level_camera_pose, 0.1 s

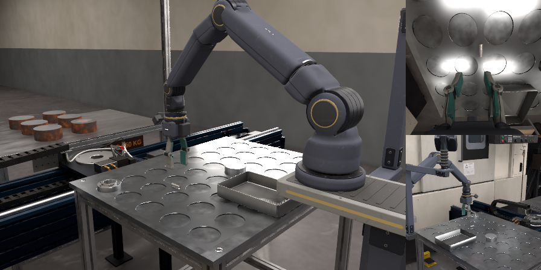R -81 353 1035, 1 100 0, 69 0 72, 45. Camera 456, 0 25 97, 100 1 0
R480588509501600500569500572045

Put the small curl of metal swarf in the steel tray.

R478596517500600500569500572045
